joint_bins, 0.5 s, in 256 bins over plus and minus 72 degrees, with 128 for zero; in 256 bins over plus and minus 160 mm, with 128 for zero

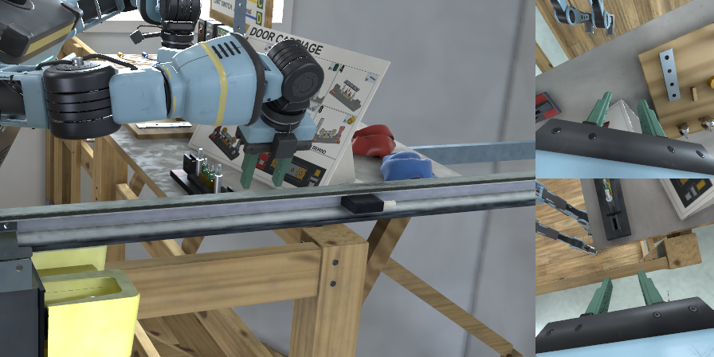R joints 124 32 -90 64 -63 95 -84, 595 -198 108, -18 33 -93, 88 48 0, 45. L joints 150 67 -111 131 108 -91 55, 360 292 97, -3 1 -100, 13 99 0, 46. Torso joints 412. Base. Camera 674 -1553 555, -5 95 -31, 99 8 8

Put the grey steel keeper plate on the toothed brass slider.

128 128 128 128 128 128 128 105 130 152 128 132 120 119 146 108 128 128 128 128
